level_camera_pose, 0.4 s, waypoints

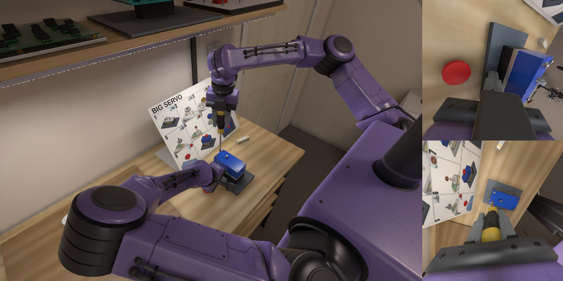R 37 414 535, 0 100 0, 97 0 -24, 30. L 49 634 459, 42 77 48, 52 -64 57, 0. Base. Camera 1523, 0 68 73, 100 -1 0
R509603384500600500597500476030 L512658365542577548552436557000 B500500500

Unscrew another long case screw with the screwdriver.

R511603386500600500521500402020 L512659365542577547552437558000
